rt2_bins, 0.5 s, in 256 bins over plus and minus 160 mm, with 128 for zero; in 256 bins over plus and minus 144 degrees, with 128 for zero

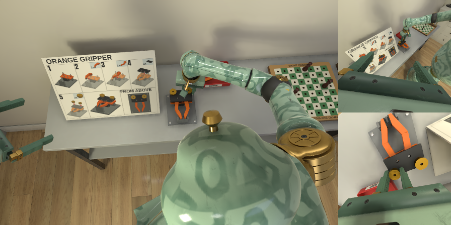R 477 -224 85, 0 0 -100, 58 81 0, 28. L 423 267 466, 27 -77 -57, -96 -24 -13, 110. Base. Camera 97 67 993, 34 -17 -93, -47 -88 -1

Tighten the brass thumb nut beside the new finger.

0 128 128 128 128 128 98 166 128 128 128 128 128 128 0 128 128 128
